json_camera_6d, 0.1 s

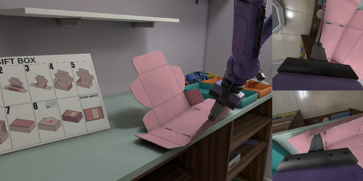R 373 38 1057, -28 93 26, -64 2 -77, 0. L 268 89 899, -27 79 55, -71 -55 44, 2. Base. Camera 1166, 2 -97 -23
{"right": {"position": [0.373, 0.038, 1.057], "rotation": [0.714, 0.376, -0.590, -0.643, 0.020, -0.765], "gripper": 0.000}, "left": {"position": [0.268, 0.089, 0.899], "rotation": [-0.648, 0.273, -0.710, -0.713, -0.546, 0.440], "gripper": 0.002}, "base": [0.000, 0.000, 0.000]}

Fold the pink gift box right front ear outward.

{"right": {"position": [0.397, 0.045, 1.059], "rotation": [0.715, 0.374, -0.591, -0.644, 0.023, -0.765], "gripper": 0.000}, "left": {"position": [0.267, 0.089, 0.899], "rotation": [-0.646, 0.278, -0.711, -0.715, -0.546, 0.437], "gripper": 0.000}, "base": [0.000, 0.000, 0.000]}
